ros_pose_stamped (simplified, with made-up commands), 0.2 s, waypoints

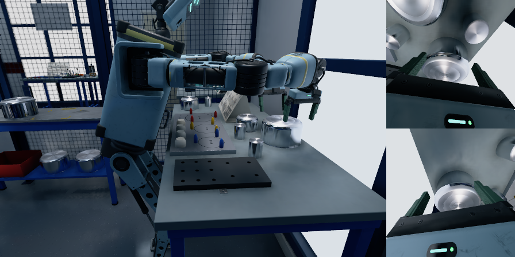R 639 -173 144, -1 14 -99, -99 -11 -1, 108. L 614 23 133, 3 -30 -95, 100 10 0, 110. Base. Camera 163 -982 406, 4 94 -34, 100 -5 -1
right_pose: {position: {x: 0.6389, y: -0.1727, z: 0.1439}, orientation: {x: -0.743, y: 0.666, z: 0.049, w: 0.051}}
right_gripper: {position: 0.1084}
left_pose: {position: {x: 0.6136, y: 0.0229, z: 0.1333}, orientation: {x: 0.663, y: 0.733, z: -0.103, w: 0.114}}
left_gripper: {position: 0.1100}
base: {forward: 0.0000, left: 0.0000, turn_left: 0.000}

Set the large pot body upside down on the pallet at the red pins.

right_pose: {position: {x: 0.6350, y: -0.1706, z: 0.1309}, orientation: {x: -0.743, y: 0.666, z: 0.049, w: 0.051}}
right_gripper: {position: 0.0964}
left_pose: {position: {x: 0.6136, y: 0.0229, z: 0.1213}, orientation: {x: 0.663, y: 0.733, z: -0.103, w: 0.114}}
left_gripper: {position: 0.0960}
base: {forward: 0.0001, left: 0.0000, turn_left: 0.000}
